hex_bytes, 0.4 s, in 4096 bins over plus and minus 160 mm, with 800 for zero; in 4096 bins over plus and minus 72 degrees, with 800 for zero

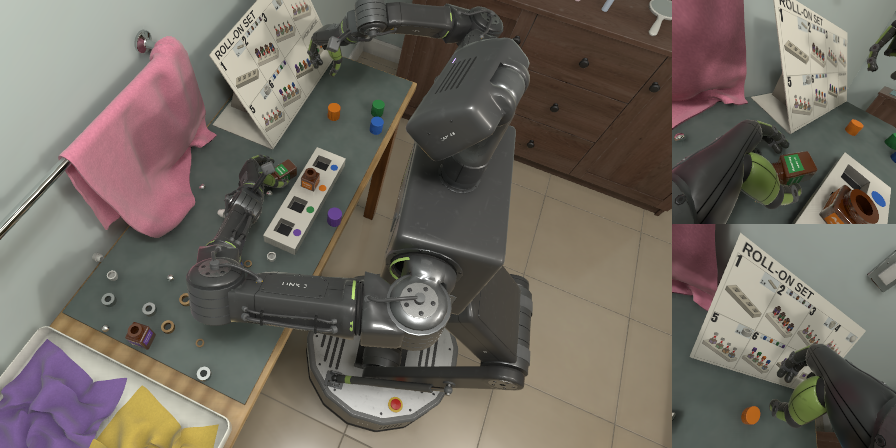R 26 854 941, 0 100 -1, -77 1 64, 33, tips 15 23 124, 23 71 125, 6 71 125, -10 41 66, -21 39 60. L -91 1005 715, 59 64 49, 64 0 -77, 54, tips 15 -12 124, 24 -81 126, 6 -81 125, -10 -40 66, -21 -39 59. Base. Camera 1836, 5 87 49, 100 -6 0

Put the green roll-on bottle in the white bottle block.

800800800800800800A828008008008008008008008008008008008008008008007AE7FB87C8008008006FB800800800800800800800800800800800800800800800800800800
